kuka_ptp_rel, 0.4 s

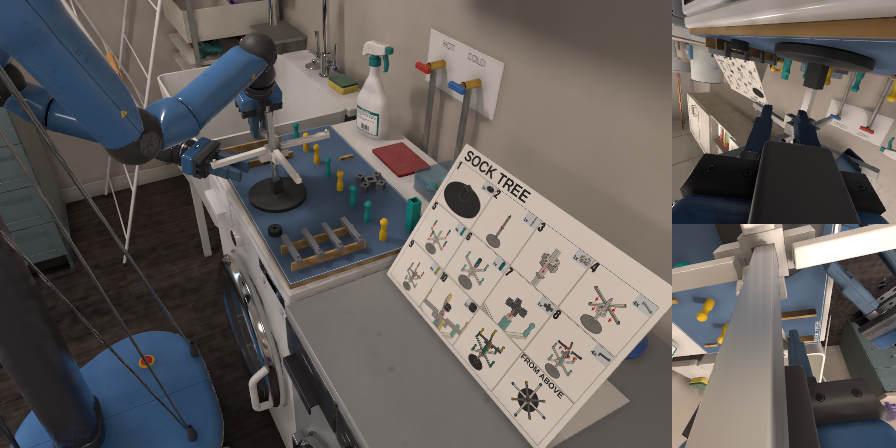R joints -28 17 89 16 -95 119, 493 73 1000, 4 33 -94, -100 -3 -5, 15. L joints -20 -21 89 -67 26 -120, 417 2 949, 71 -68 -18, 69 72 0, 30. Torso joints 831. Base. Camera 174 -983 1570, 35 71 -62, 90 -44 0

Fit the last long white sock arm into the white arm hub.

R: PTP_REL {A1 -0.03, A2 0.30, A3 0.63, A4 0.01, A5 -0.89, A6 0.29}
R: GRIP(0.0)
